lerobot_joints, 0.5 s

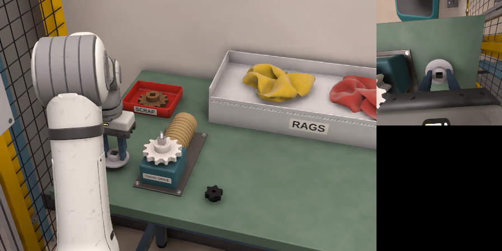R joints -31 23 103 0 53 21, 501 265 889, 0 0 -100, -17 99 0, 35. Torso joints 379. Camera -199 -291 1612, 72 36 -59, 44 -90 -2
{"j1.pos": -30.9, "j2.pos": 23.4, "j3.pos": 102.9, "j4.pos": 0.2, "j5.pos": 53.5, "j6.pos": 20.9, "grip.pos": 31, "t1.pos": 378.9}

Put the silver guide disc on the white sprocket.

{"j1.pos": -27.7, "j2.pos": 16.1, "j3.pos": 97.1, "j4.pos": 0.2, "j5.pos": 66.8, "j6.pos": 17.8, "grip.pos": 22, "t1.pos": 378.8}
